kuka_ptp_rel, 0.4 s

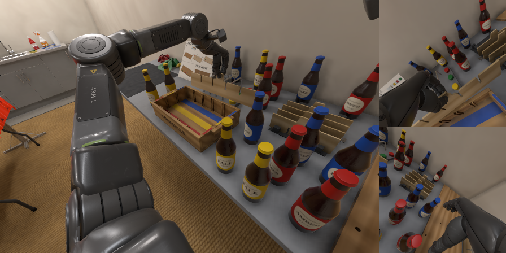R joints 120 12 -68 103 -102 111 -94, 436 25 1082, 0 0 -100, 100 0 0, 96, tips 15 -12 123, 21 106 124, 4 106 125, -13 107 122, -28 104 102. L joints -22 118 30 75 112 -55 3, 568 519 1004, 0 0 -100, -100 -5 0, 0, tips 15 -41 123, 19 -55 125, 5 -54 125, -12 -49 122, -28 -51 109. Torso joints 180. Base. Head 54 35. Camera 129 74 1270, 37 66 -65, 80 -58 -14

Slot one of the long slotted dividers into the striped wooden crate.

R: PTP_REL {A1 -0.06, A2 0.15, A3 0.02, A4 0.06, A5 -0.01, A6 -0.05, A7 -0.08}
L: PTP_REL {A1 13.46, A2 -11.15, A3 -4.28, A4 4.47, A5 -7.62, A6 -7.58, A7 -3.29}
